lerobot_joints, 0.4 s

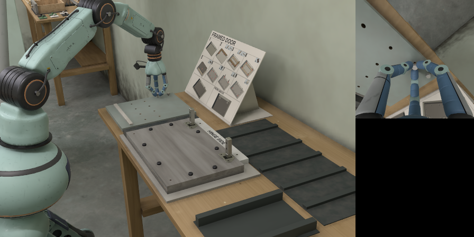R joints -32 50 66 -6 57 20, 520 338 24, 1 -1 -100, 97 25 0, 9, tips 0 -13 146, 12 6 146, -10 6 146. Torso joints 255. Base. Camera -71 -1340 699, 34 84 -41, 92 -40 -5
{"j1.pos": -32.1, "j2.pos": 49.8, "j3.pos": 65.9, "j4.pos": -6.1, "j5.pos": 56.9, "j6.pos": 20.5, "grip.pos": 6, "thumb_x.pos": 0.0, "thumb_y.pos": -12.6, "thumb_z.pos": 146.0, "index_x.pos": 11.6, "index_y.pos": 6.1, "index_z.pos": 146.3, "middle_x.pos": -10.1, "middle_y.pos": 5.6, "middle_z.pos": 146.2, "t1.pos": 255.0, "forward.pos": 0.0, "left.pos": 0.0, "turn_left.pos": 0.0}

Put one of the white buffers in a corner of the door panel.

{"j1.pos": -32.1, "j2.pos": 49.4, "j3.pos": 65.7, "j4.pos": -6.1, "j5.pos": 57.4, "j6.pos": 20.5, "grip.pos": 0, "thumb_x.pos": 0.0, "thumb_y.pos": -7.9, "thumb_z.pos": 143.6, "index_x.pos": 5.4, "index_y.pos": 3.4, "index_z.pos": 143.2, "middle_x.pos": -3.3, "middle_y.pos": 2.0, "middle_z.pos": 142.6, "t1.pos": 255.0, "forward.pos": 0.0, "left.pos": -0.1, "turn_left.pos": 0.0}
